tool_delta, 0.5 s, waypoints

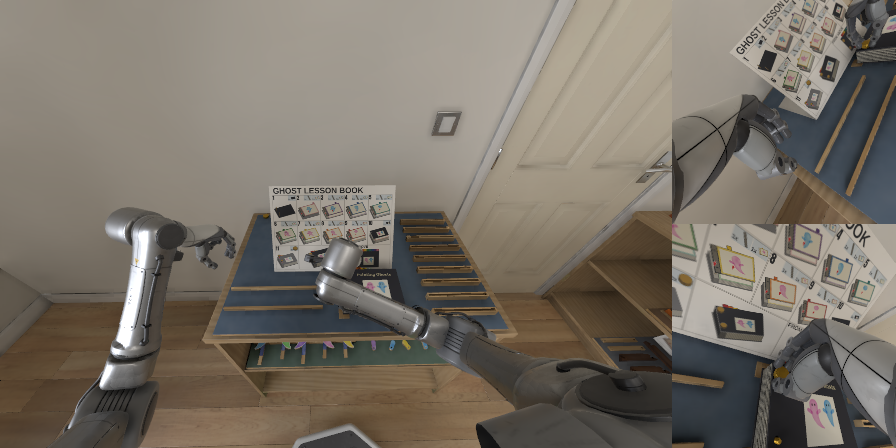R 32 595 439, 0 100 1, 30 -1 95, 16, tips 16 32 134, 26 62 135, 7 67 135, -11 47 60. L -334 512 421, 0 100 0, -51 0 -86, 33, tips 15 -26 134, 26 -75 135, 7 -75 136, -11 -43 71. Base. Head -12 41. Camera 1465, 0 66 75, 100 0 0

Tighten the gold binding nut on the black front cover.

R500501500500500538485t499520494i499495498m499490496r500499500 L500500500500500500501t500500500m500500500r500500500 B500500500
